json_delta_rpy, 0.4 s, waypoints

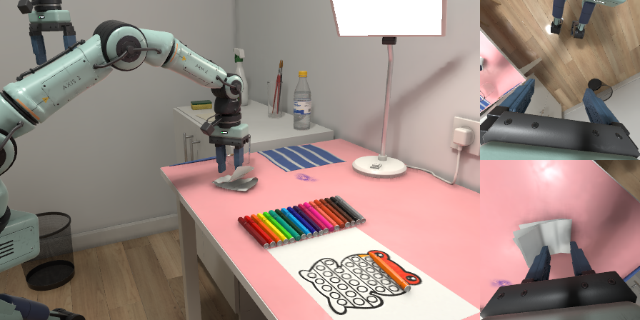R 406 -466 40, 1 0 -100, 5 100 0, 40. L 296 -27 334, 0 0 -100, 0 100 0, 94. Camera -572 -891 425, 88 36 -32, 37 -93 -3

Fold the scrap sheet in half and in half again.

{"right": {"position": {"x": -36.1, "y": 5.5, "z": -11.3}, "rotation": {"roll": 0.2, "pitch": 0.4, "yaw": 0.1}, "grip": 0.46}, "left": {"position": {"x": -0.2, "y": 0.0, "z": 0.1}}}
